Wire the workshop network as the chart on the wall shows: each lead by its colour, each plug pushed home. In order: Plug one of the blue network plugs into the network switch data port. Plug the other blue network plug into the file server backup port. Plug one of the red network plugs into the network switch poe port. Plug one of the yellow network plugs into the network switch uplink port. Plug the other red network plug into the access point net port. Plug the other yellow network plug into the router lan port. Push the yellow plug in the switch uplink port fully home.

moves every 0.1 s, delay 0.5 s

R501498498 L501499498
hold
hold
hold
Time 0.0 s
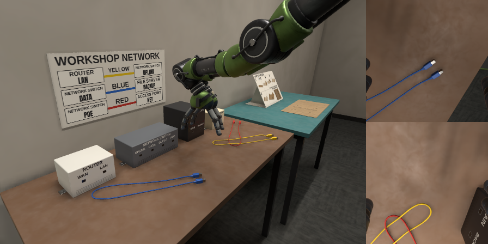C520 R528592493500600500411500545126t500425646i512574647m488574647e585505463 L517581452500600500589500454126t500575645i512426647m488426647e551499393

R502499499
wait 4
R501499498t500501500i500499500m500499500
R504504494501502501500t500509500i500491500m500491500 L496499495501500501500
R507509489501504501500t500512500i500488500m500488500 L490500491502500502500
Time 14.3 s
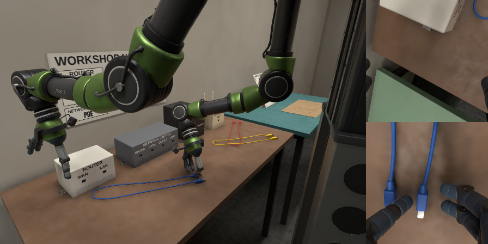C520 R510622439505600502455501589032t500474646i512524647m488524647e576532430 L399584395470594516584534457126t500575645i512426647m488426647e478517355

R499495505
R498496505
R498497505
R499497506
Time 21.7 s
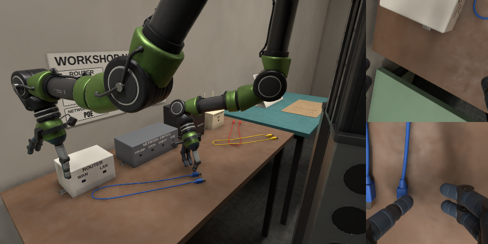C520 R508619446505600501455501589032t500475645i512524647m488524647e572532431 L399584395470594516584534457126t500575645i512426647m488426647e478517355

R503500493503500501500t500505500i500494500m500494500
R504500491504500502500t500505500i500495500m500495500
R504500489504500502500t500501500i500499500m500499500
R504500489505500502500t500506498i500494498m500494498
R504499488505500502500t500502500i500498500m500498500
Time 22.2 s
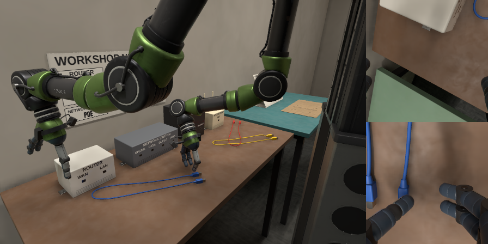C520 R508619446505600502455500589023t500479645i512519647m488519647e573532431 L399584395470594516584534457126t500575645i512426647m488426647e478517355

R505499488505500502500t500505499i500495499m500495499
R505500488505500502500t500509497i500493498m500493498
R504500488505500502500t500499501i500501500m500501500
R505500488504500502500
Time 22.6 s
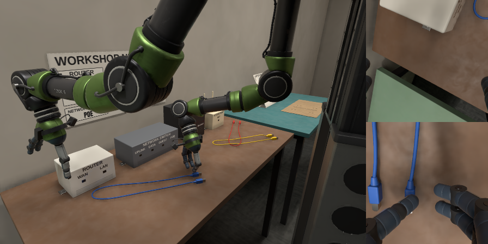C520 R509619443503600506455496589016t500482645i512516647m488516647e576532430 L399584395470594516584534457126t500575645i512426647m488426647e478517355

R504500489504500502500
R504500490504500502500
R503501492
R502501495
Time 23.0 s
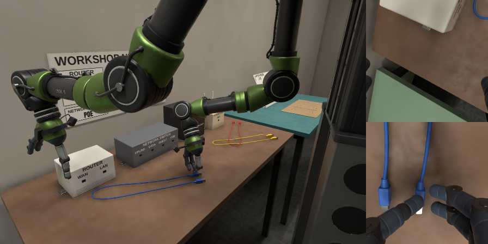C520 R511619439501599513455489589007t500487644i512511645m488511645e581532429 L399584395470594516584534457126t500575645i512426647m488426647e478517355

R501502498
hold
hold
hold
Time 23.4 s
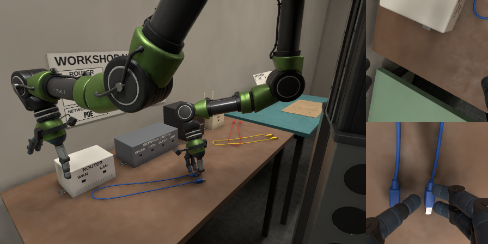C520 R511619436500599517455485588013t500484646i512514646m488514646e584532429 L399584395470594516584534457126t500575645i512426647m488426647e478517355

hold
R501500499500500501500
R502502499500500502500
R502503498501500503500
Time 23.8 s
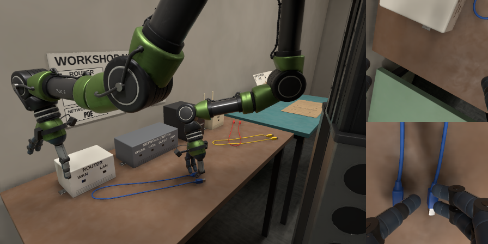C520 R511620436499599517455484588013t500484646i512514646m488514646e584532429 L399584395470594516584534457126t500575645i512426647m488426647e478517355

R502504499
R501503499502500502500
R501503499503500502500
R501502500504500502500m500501501
R501502501506500502500
R500501502507500502500
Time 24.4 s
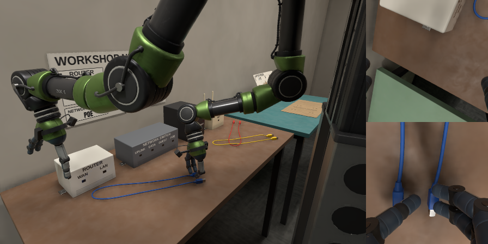C520 R512621435497598518456483588013t500484646i512514646m488514646e585532429 L399584395470594516584534457126t500575645i512426647m488426647e478517355

R500501503508500502500m500502502
R500501504508500503500m500503502
R500502504507500503500
R500501504506500502500
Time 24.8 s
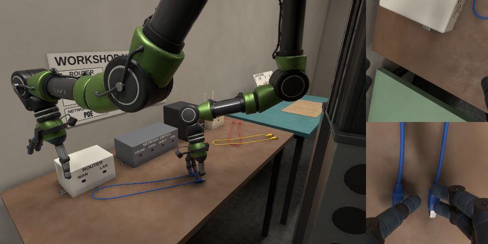C520 R511621436495597522456478587013t500484646i512514646m488514646e587532429 L399584395470594516584534457126t500575645i512426647m488426647e478517355

R500500503505500501500
R500500503503500501500m500499500
R500501503m500499499
R500501503
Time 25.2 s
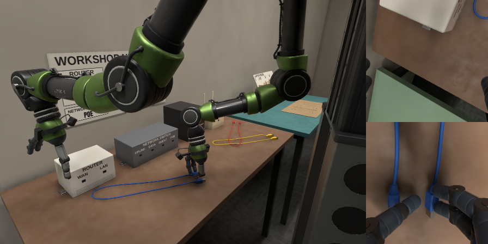C520 R511621437493595530456470585014t500484646i512514646m488516647e588531430 L399584395470594516584534457126t500575645i512426647m488426647e478517355

hold
hold
hold
hold
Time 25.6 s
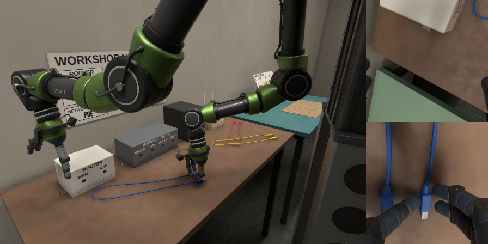C520 R511622438491593534457465583014t500484646i512514646m488516647e588531430 L399584395470594516584534457126t500575645i512426647m488426647e478517355

hold
R501498498499500500500
R502496496
R502495495497500499500
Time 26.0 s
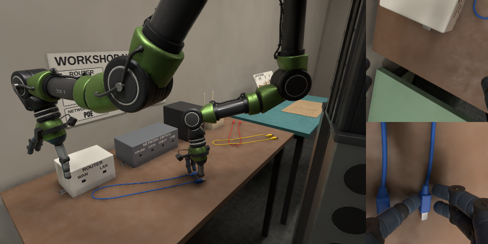C520 R511622439491593535457465583013t500484646i512514646m488515646e588531430 L399584395470594516584534457126t500575645i512426647m488426647e478517355

R502496495496500499500
R502497495495500499500
R502499496496500499500
R502501497
R501502498
R501503498
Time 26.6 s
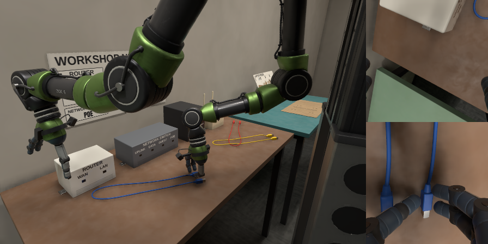C520 R511621437492595532457468584013t500484646i512514646m488515646e588531430 L399584395470594516584534457126t500575645i512426647m488426647e478517355

R501503498
R501503499
hold
hold
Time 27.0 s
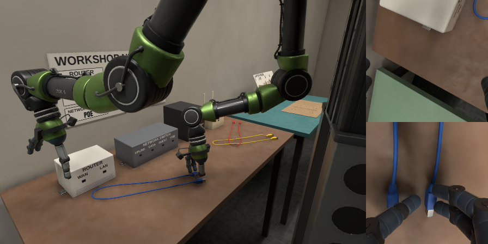C520 R511621436493595529456471585013t500484646i512514646m488515646e588531429 L399584395470594516584534457126t500575645i512426647m488426647e478517355

Rm500499501
hold
hold
R501502501500500500500
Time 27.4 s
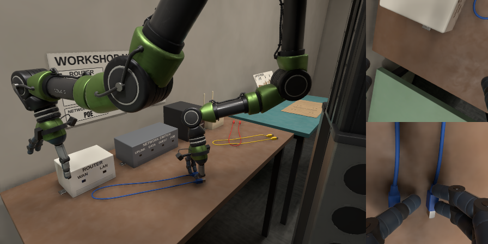C520 R511621436493595529457471585014t500484646i512514646m488516646e588531430 L399584395470594516584534457126t500575645i512426647m488426647e478517355

R500503503501500500500
R500503504502500501500
R500503504502499501500
R500504504503499501500
R500504504
R500502503502500501500m500497500
R501501503
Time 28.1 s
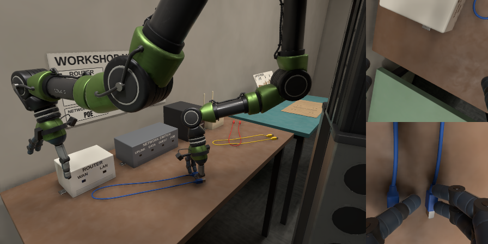C520 R511621437493595531457469585013t500484646i512514646m488515646e588531430 L399584395470594516584534457126t500575645i512426647m488426647e478517355

R501501502i500501501
Rm500497499
hold
hold
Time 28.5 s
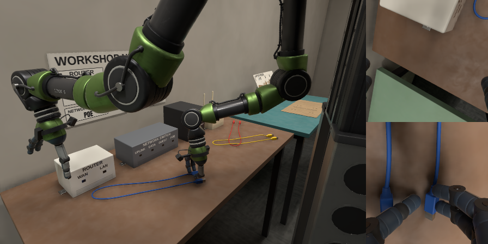C520 R511622438491594533456467584014t500484646i512514646m488516647e588531430 L399584395470594516584534457126t500575645i512426647m488426647e478517355

hold
Rm500498499
hold
R501501502498500499500
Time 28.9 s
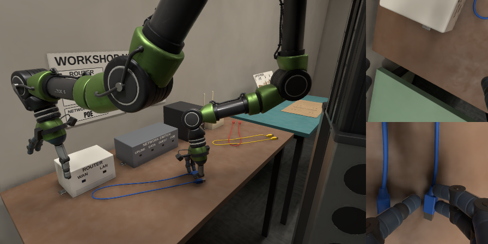C520 R510622439491594534457466583014t500484646i512515647m488515647e588531430 L399584395470594516584534457126t500575645i512426647m488426647e478517355

R500501503496500499500t500501500i500499500
R500501503495500498500t500504498i500496498m500497499
R500501503t500506498i500495498m500496499
R500501503497500499500
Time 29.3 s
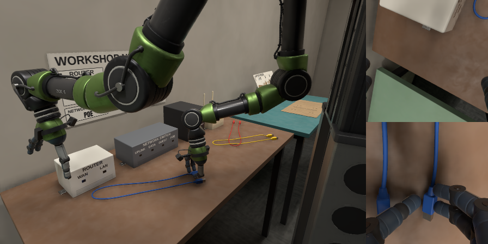C520 R510622439491594534457466583014t500484646i512516647m488514646e588531430 L399584395470594516584534457126t500575645i512426647m488426647e478517355

R501501503497500499500t500503499
hold
R501501501
hold
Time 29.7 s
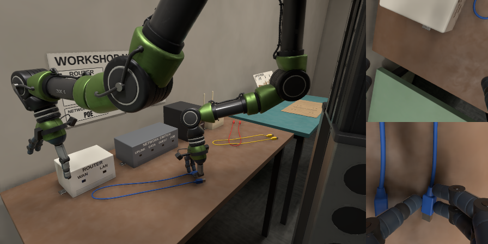C520 R510622439492595529456470585009t500487644i512514646m488513646e586532429 L399584395470594516584534457126t500575645i512426647m488426647e478517355

hold
R501500500
hold
hold
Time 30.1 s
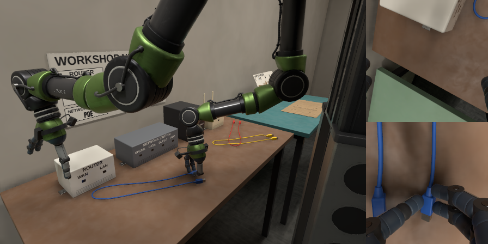C520 R510622440493596527456473586008t500488644i512513646m488513646e586532429 L399584395470594516584534457126t500575645i512426647m488426647e478517355

R501500500
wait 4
R500501500498500499500t500502500i500498500
R500502500495500499500t500501500i500499500m500499500
R500502501493500498500t500500499i500501500m500501500
R501502502492500498500t500500499i500500499m500501500
R500502502492500498500m500499500
R500502502493500498500t500500501i500499500m500499500
R500501501495500498500t500498501i500500501
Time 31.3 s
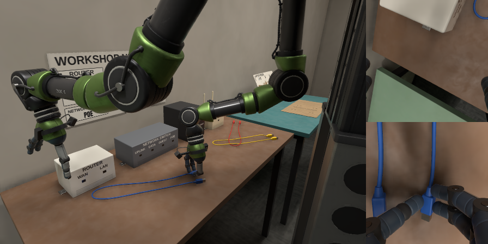C520 R510622440494597525456475586008t500487644i512513646m488513646e585532429 L399584395470594516584534457126t500575645i512426647m488426647e478517355

Rt500501500i500498500m500497499
Rt500502499m500496499
Ri500497499
hold
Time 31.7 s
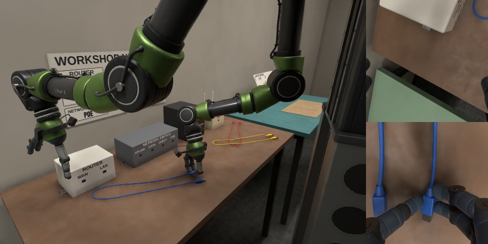C520 R510623440496599517455483588010t500487644i512514645m488514646e582532428 L399584395470594516584534457126t500575645i512426647m488426647e478517355

Rt500503499
R501501500498500500500
R501502501495500499500t500502500
R501502501493500498500
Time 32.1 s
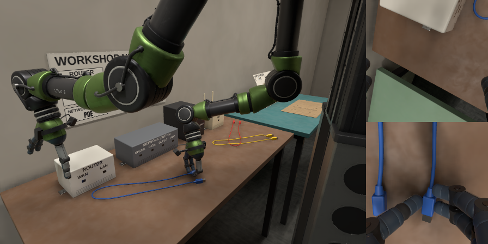C520 R510623440497599514455486588011t500487644i512514646m488514646e581532429 L399584395470594516584534457126t500575645i512426647m488426647e478517355

R500503501492500497500m500497499
R500503501491500497500
R500504501491500497500t500501500i500498500
R500502501492500498500
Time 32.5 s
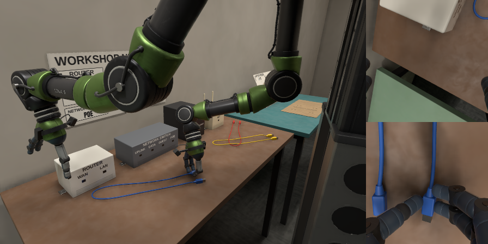C520 R510623440497599513455487588010t500487644i512514646m488514646e581532429 L399584395470594516584534457126t500575645i512426647m488426647e478517355

R500501501i500499500
R501501501498500499500t500500499m500498500
R501501500t500499500i500500501m500499500
hold
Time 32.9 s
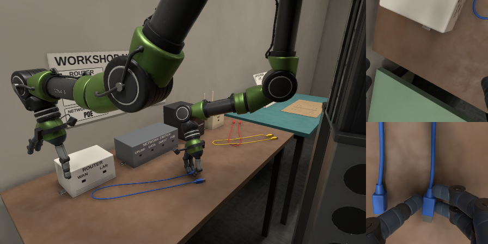C520 R510624441500600503455497589010t500487644i512514646m488515646e577532429 L399584395470594516584534457126t500575645i512426647m488426647e478517355

Rt500502500i500499500m500499500
Rt500503499m500498500
R501502499502500501500
R501502499505500501500t500502500m500499500
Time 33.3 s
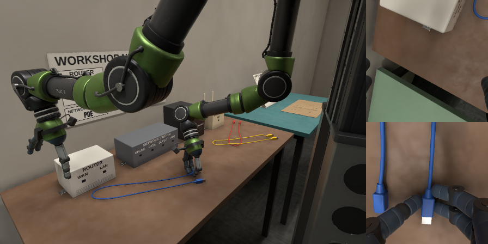C520 R510624441501600499455502589011t500485644i512513646m488514646e575532430 L399584395470594516584534457126t500575645i512426647m488426647e478517355

R501503499507500502500t500501500i500501500
R502503499507500502500
R501503500505500502500t500500501
R501503500i500499500
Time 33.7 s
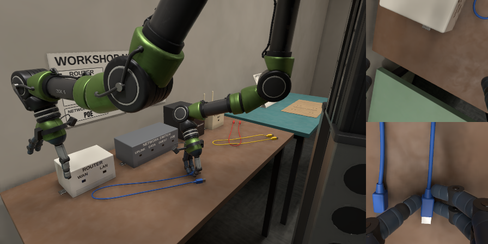C520 R510624441501600499455501589010t500486645i512513646m488514646e575532430 L399584395470594516584534457126t500575645i512426647m488426647e478517355

hold
hold
Rt500501500i500497499m500497499
Rt500506498i500493498m500493497
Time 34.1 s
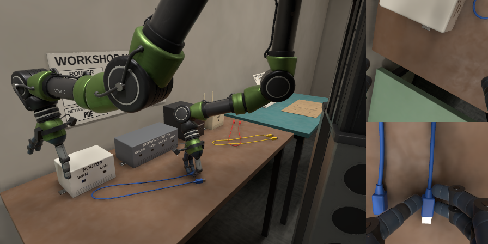C520 R510624441499600506455494589011t500487644i512515646m488514647e578532429 L399584395470594516584534457126t500575645i512426647m488426647e478517355

Rt500512495i500489496m500488495
Rt500514493i500488495m500486494
Rt500515493
Ri500488495
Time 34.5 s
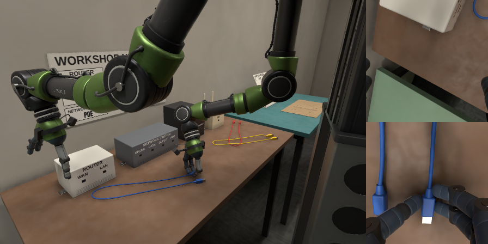C520 R510624441499600506455494589010t500487644i512514646m488514647e578532429 L399584395470594516584534457126t500575645i512426647m488426647e478517355

Rt500516493i500487495m500485494
hold
Rt500517492
hold
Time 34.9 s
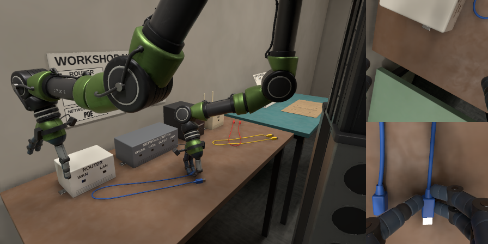C520 R510624441499600507455494589007t500488643i512512645m488513646e578532429 L399584395470594516584534457126t500575645i512426647m488426647e478517355

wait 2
R500501501
R501499501
R501498501
R501496501
R501494500
R501491500
R501490500t500515493
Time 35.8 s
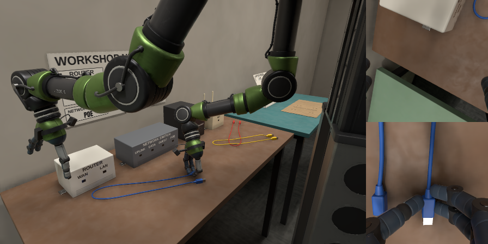C520 R510624441499600507455494589007t500489643i512512645m488513646e578532429 L399584395470594516584534457126t500575645i512426647m488426647e478517355

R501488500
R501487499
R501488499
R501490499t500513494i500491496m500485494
